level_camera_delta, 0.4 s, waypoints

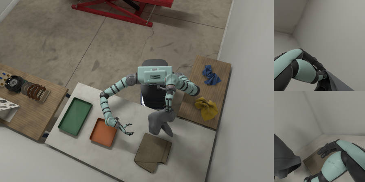R -183 1385 178, 92 32 21, 22 1 -97, 60, tips 13 3 104, 18 76 106, 3 76 105. L 91 908 224, -11 42 -90, 5 91 42, 0, tips 14 -34 105, 17 -44 105, 3 -38 106. Base. Camera 1580, -9 93 36, 99 10 0

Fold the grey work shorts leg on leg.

R502503497500498499501i500500500m500500500 L500499501500500500500t504465480i499521489m502511493 B500500500
